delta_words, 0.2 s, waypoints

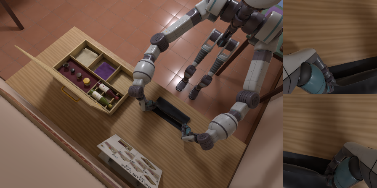R 209 1333 494, 83 50 25, -34 81 -47, 0, tips 22 52 151, 30 68 154, 6 67 153. L 431 1334 328, 0 50 87, 35 -81 46, 0, tips 17 -49 153, 29 -61 154, 6 -58 153. Base. Camera 2197, 7 91 40, 100 -8 0

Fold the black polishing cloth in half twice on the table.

R left 4 down 3 near 5 tipaway 1 ccw 2 tipleft 1 open 1t501506498i499493498m500500499 L left 4 down 3 near 4 tipnear 1 cw 2 tipright 1t505488496i499508497m500502499 B500500500
